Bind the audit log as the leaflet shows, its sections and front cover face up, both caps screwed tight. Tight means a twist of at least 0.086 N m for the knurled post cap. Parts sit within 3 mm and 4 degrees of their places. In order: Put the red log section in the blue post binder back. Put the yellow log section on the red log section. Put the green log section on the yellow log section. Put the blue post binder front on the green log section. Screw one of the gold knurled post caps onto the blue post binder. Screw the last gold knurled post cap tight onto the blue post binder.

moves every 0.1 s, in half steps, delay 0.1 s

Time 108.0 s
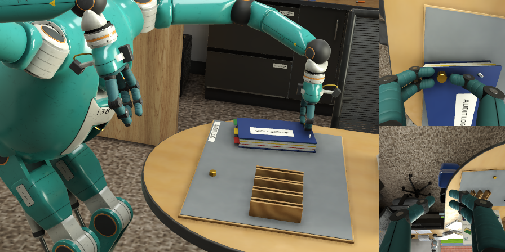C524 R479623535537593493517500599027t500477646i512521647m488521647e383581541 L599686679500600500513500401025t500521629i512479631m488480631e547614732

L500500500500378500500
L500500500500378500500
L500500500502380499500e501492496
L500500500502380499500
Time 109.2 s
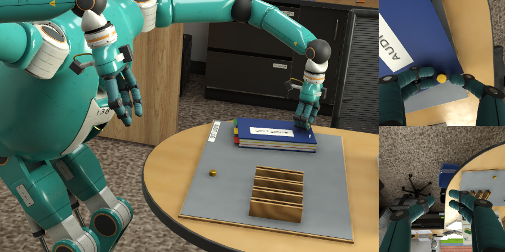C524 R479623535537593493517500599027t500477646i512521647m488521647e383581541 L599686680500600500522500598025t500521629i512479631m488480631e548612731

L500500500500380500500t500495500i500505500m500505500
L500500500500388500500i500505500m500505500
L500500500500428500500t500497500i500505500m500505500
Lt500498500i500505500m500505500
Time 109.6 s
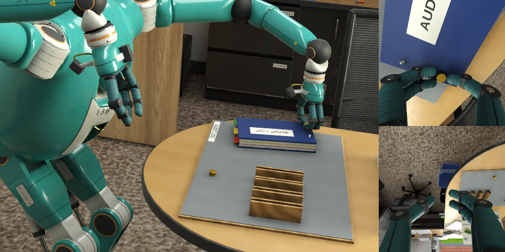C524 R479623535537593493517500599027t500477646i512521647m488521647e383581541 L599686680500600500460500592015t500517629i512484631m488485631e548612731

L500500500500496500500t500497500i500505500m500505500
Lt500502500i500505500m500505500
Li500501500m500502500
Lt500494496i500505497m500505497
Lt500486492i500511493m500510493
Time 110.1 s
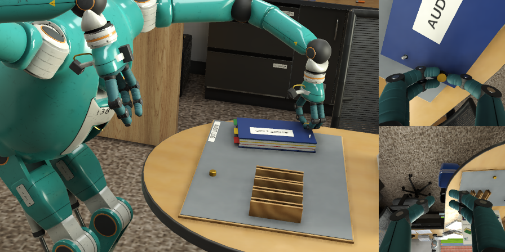C524 R479623535537593493517500599027t500477646i512521647m488521647e383581541 L599686679500600500458500591011t500517629i512489631m488489631e548612731

Lt500485491i500512492m500511492
L498500501500508500500t500487493
L500500500500546500500t500486492i500513492m500513492
L500500500500586500500t500485491i500514491m500514491
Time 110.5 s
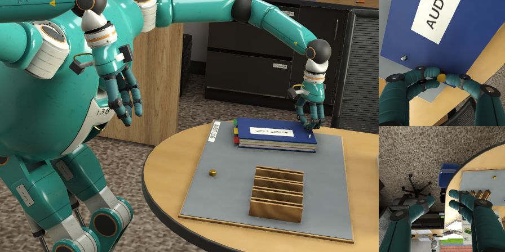C524 R479623535537593493517500599027t500477646i512521647m488521647e383581541 L599686680500600500471500596009t500515628i512488631m488489631e548612731

L500500500500606500500t500484490i500515491m500515491e501498497
L498500501500610500500t500482489i500517490m500516490
L498502501500612500500
L498502501500612500500m500517489
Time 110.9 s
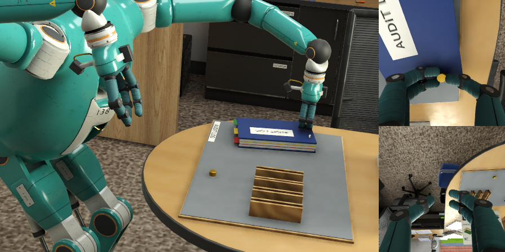C524 R479623535537593493517500599027t500477646i512521647m488521647e383581541 L599686680500600500557500582009t500514629i512488631m488489631e548612731

L497502499500612500500i500517489
L497502499500612500500
L498502501500612500500
L498502501500608500500
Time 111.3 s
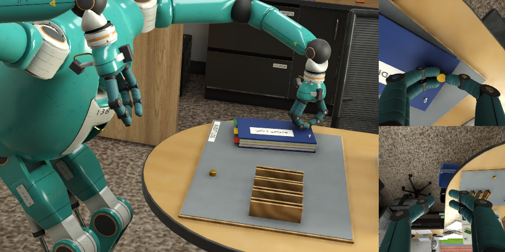C524 R479623535537593493517500599027t500477646i512521647m488521647e383581541 L599686679500600500599500514009t500514629i512488631m488489631e548613732

L498502501502596499500e501498497
L498502501502582499500
L498502501500576500500
L498502501500574500500
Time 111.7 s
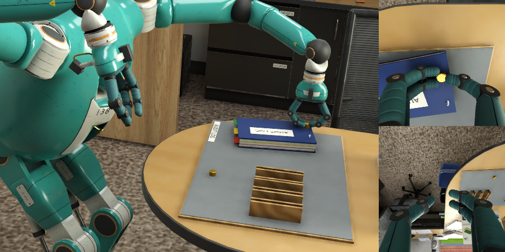C524 R479623535537593493517500599027t500477646i512521647m488521647e383581541 L599686679500600500592500461009t500514629i512488631m488489631e548613731

L498502501500574500500
L498502501500574500500
L498502501500574500500
L498502501500574500500
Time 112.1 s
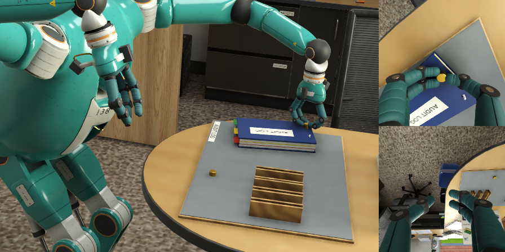C524 R479623535537593493517500599027t500477646i512521647m488521647e383581541 L599686679501600500558500419009t500514629i512488631m488489631e548614732

L498502501500572500500
L499502503500572500500
L499502503500574500500
L499502503500574500500e499496503
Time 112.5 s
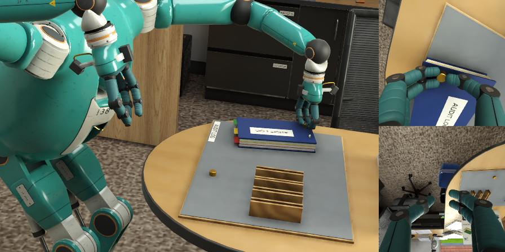C524 R479623535537593493517500599027t500477646i512521647m488521647e383581541 L599686679501600500501500400009t500514629i512488631m488489631e547615732

L499502503500574500500
L500502500500574500500
L501502502500574500500
L501502502500574500500
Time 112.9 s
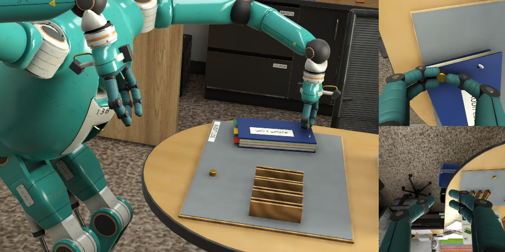C524 R479623535537593493517500599027t500477646i512521647m488521647e383581541 L599686679501600500455500411009t500514629i512488631m488489631e547615732

L501502502500574500500
L500502500500574500500
L500502500500574500500
L500500500500574500500
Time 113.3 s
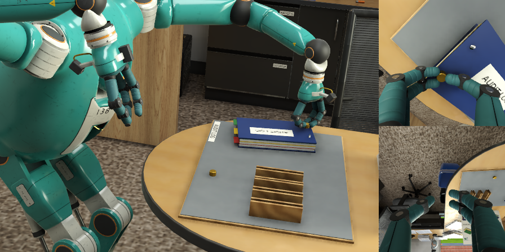C524 R479623535537593493517500599027t500477646i512521647m488521647e383581541 L599686680501600500412500453009t500514629i512488631m488489631e547615732

L500500500501574502500
L500500500501574502500
L500500500498574501500e503498497
L499500498498572501500
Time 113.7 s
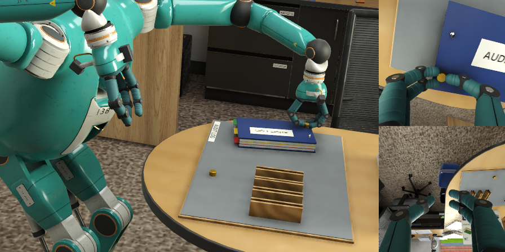C524 R479623535537593493517500599027t500477646i512521647m488521647e383581541 L599686680500600500400500498008t500514629i512488631m488490631e547616732

L499500498500554500500
L499500498500536500500
L500500500500490500500
hold
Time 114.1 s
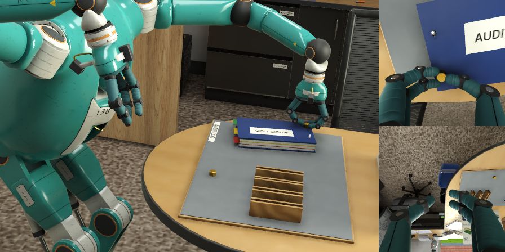C524 R479623535537593493517500599027t500477646i512521647m488521647e383581541 L599686680500600500401500516008t500514629i512488631m488491631e547616733

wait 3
L500500500500498500500t500489494i500512494m500509494
Lt500498499i500502499m500502499
Lt500501500i500499500m500499500
L500498500t500503500i500497500m500497500
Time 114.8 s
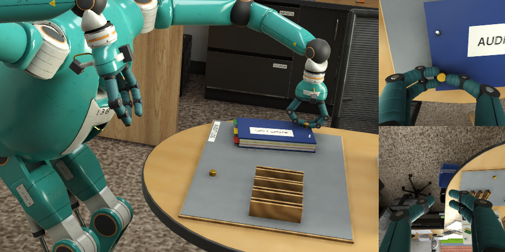C524 R479623535537593493517500599027t500477646i512521647m488521647e383581541 L599686680500600500401500515009t500515629i512487632m488490631e547616733

L500494500t500504500i500496500m500496500
L500488500t500507500i500493499m500491499
L499476496500498500500t500508500i500491499m500488499
L493466492500492500500t500505500
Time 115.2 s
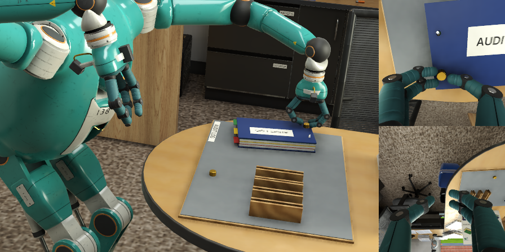C524 R479623535537593493517500599027t500477646i512521647m488521647e383581541 L599684680500600500401500514020t500520629i512483631m488485631e547614733

L478466476500476500500i500496500m500494500
L460472458501458502500
L441484439501442502500
L427494427500428500500
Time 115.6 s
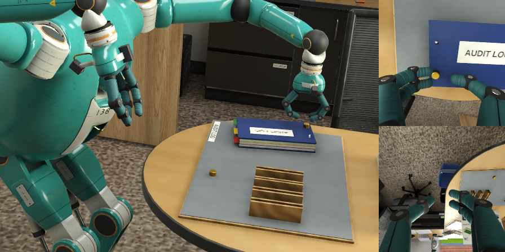C524 R479623535537593493517500599027t500477646i512521647m488521647e383581541 L593678673500600500400500492030t500524629i512477631m488477631e548612732

L420500420500422500500
L422500420501420502500e508492464
L422502420501418502500
L422500418500418500500
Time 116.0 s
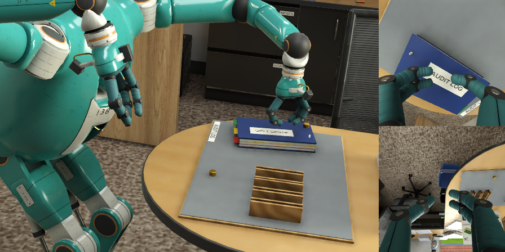C524 R479623535537593493517500599027t500477646i512521647m488521647e383581541 L576677656500600500420500439030t500524629i512477631m488477631e549611724

L420500418500420500500
L420500420501420502500
L422500420501418502500
L422498420500418500500
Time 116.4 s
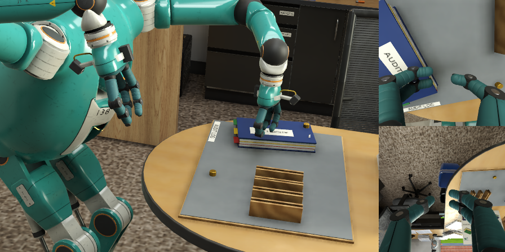C524 R479623535537593493517500599027t500477646i512521647m488521647e383581541 L557678637500600500475500403030t500524629i512477631m488477631e550611710

L422500420500418500500e495496426
L422500420498420501500
L424500419500420500500
L425504423500422500500
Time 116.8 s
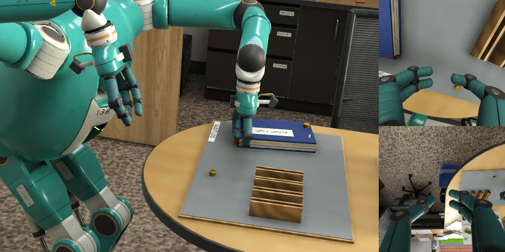C524 R479623535537593493517500599027t500477646i512521647m488521647e383581541 L542677621500600500526500404030t500524629i512477631m488477631e548611693

L438512436500436500500
L453524452500452500500
L473536473498472501500
L488542489498488501500
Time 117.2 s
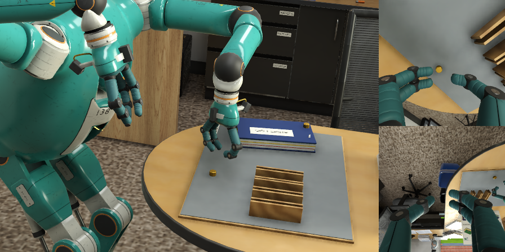C524 R479623535537593493517500599027t500477646i512521647m488521647e383581541 L530681609500600500564500423030t500524629i512477631m488477631e545614681

L499536498
L500526500500498500500
L500512500
hold
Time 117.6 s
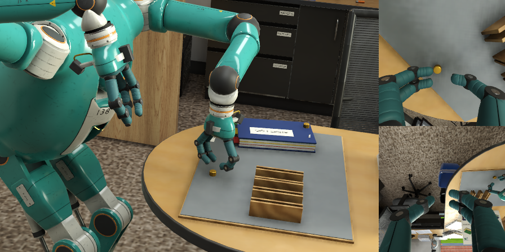C524 R479623535537593493517500599027t500477646i512521647m488521647e383581541 L529688608500600500567500426030t500524629i512477631m488477631e544618680

hold
L501502502
L499506504
L500508506
L500508506
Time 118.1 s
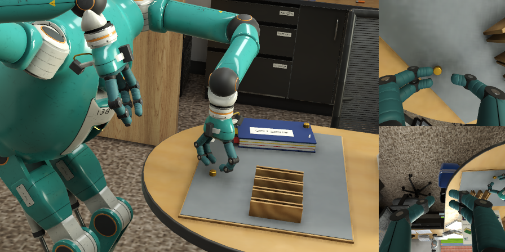C524 R479623535537593493517500599027t500477646i512521647m488521647e383581541 L529689609500600500567500425030t500524629i512477631m488477631e545618681

L500510506
L501510508
L501508508
L500508506
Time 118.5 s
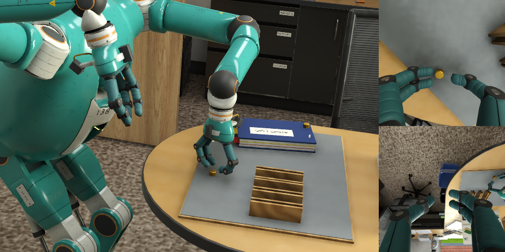C524 R479623535537593493517500599027t500477646i512521647m488521647e383581541 L529691610500600500567500425030t500524629i512477631m488477631e545619682

L499510503
L497510499
L497510497
L497510497
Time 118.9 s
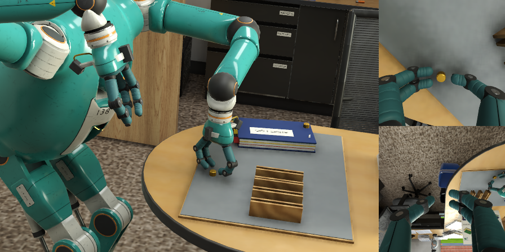C524 R479623535537593493517500599027t500477646i512521647m488521647e383581541 L529693611500600500567500425030t500524629i512477631m488477631e545620682

L497510497
L497508497
L495508497
L495510497
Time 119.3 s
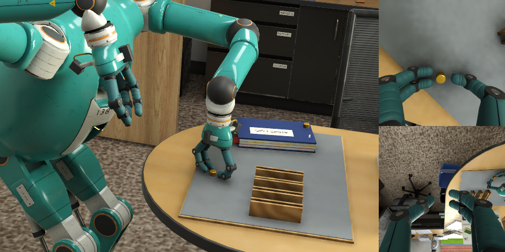C524 R479623535537593493517500599027t500477646i512521647m488521647e383581541 L529695610500600500567500425030t500524629i512477631m488477631e545621681

L497510497
L500500500
hold
hold
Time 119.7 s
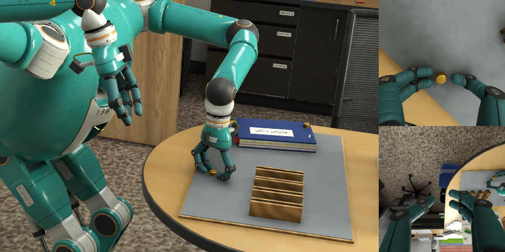C524 R479623535537593493517500599027t500477646i512521647m488521647e383581541 L528695610500600500567500425030t500524629i512477630m488477630e545622681

hold
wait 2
L500498500t500494500i500505500m500505500
hold
Li500505500m500505500
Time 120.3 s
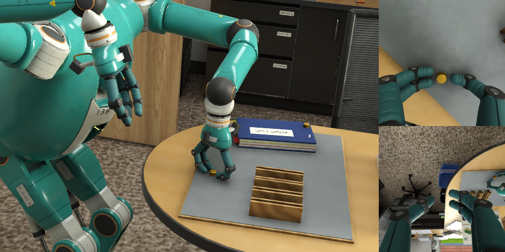C524 R479623535537593493517500599027t500477646i512521647m488521647e383581541 L528695610500600500567500425023t500520629i512480630m488480630e545621681

Li500505500m500505500
Lt500498500i500505500m500505500
Li500505500m500505500
Lt500497500i500505500m500505500
